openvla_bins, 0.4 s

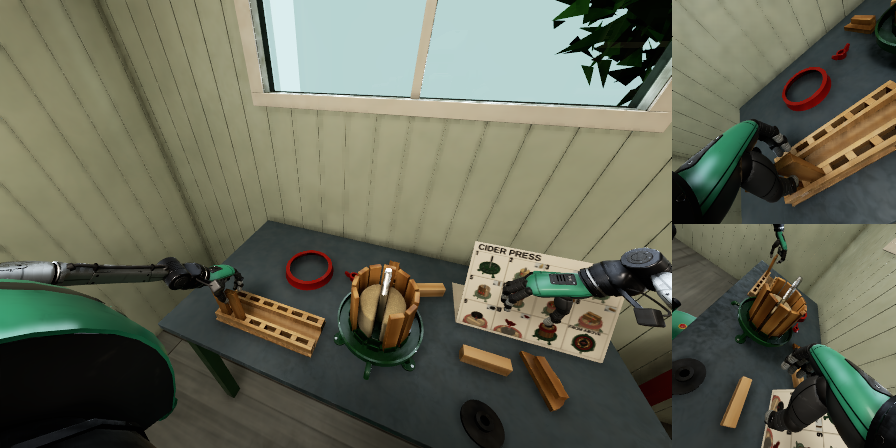R 466 216 555, 0 81 59, -86 -30 41, 65, tips 15 6 124, 21 87 126, 4 87 126, -13 87 122, -27 89 109. L -333 221 728, 0 81 58, -35 55 -76, 36, tips 15 -21 125, 24 -72 125, 6 -72 126, -10 -40 66, -21 -40 59. Base. Camera 772, 0 -81 -58

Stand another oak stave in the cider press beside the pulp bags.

128 128 128 128 128 128 172 128 128 128 128 128 128 128 128 128 128 128 128 128 128 128 128 128 128 128 128 128 67 128 124 128 128 131 129 128 133 128 128 128 128 128 128 128 128 128 128
